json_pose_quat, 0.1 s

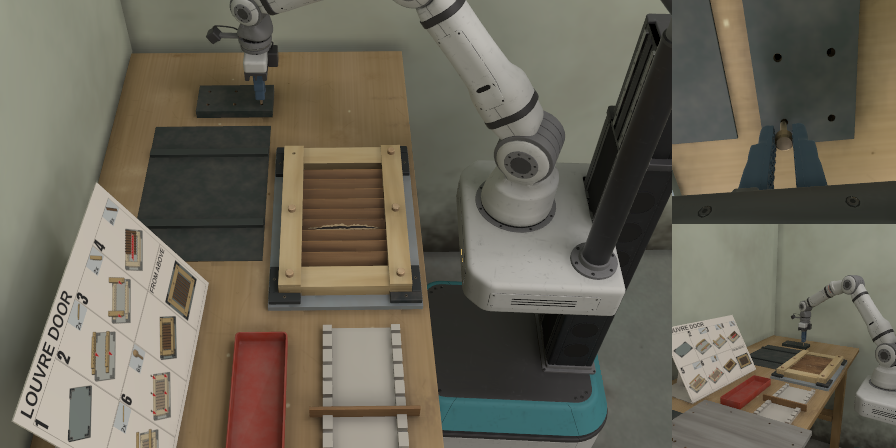R 612 -225 46, 0 -1 -100, 5 -100 1, 13. Base. Camera 374 1135 1175, 3 -66 -75, -100 -5 0
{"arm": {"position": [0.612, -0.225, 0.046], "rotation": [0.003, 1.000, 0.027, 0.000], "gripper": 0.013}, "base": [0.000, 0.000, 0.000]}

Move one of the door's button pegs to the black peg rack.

{"arm": {"position": [0.612, -0.225, 0.045], "gripper": 0.000}}
